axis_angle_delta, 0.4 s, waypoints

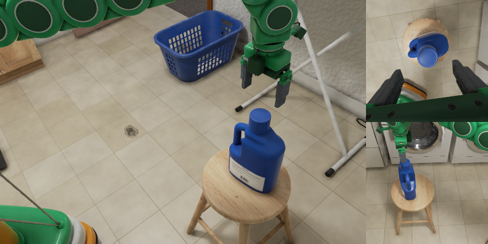R 855 287 815, 2 -1 -100, 73 -68 2, 94. Camera 770 -301 1309, -15 68 -71, 99 12 -8

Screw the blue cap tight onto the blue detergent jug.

position: -0.1 -0.1 1.2; rotation: -0.18 0.94 -0.28 0.4; gripper: 9.4
